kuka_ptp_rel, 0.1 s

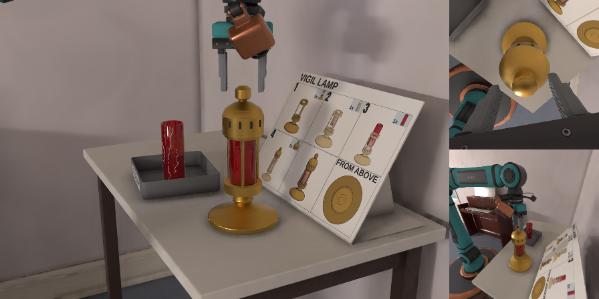R joints 0 -6 97 0 89 130, 592 -2 289, 0 0 -100, 76 -65 0, 62. Camera 29 -873 482, 49 82 -30, 86 -52 -1

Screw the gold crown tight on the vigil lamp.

PTP_REL {A1 -0.05, A2 -1.10, A3 -0.01, A4 -0.05, A5 -1.02, A6 0.07}
GRIP(70.0)
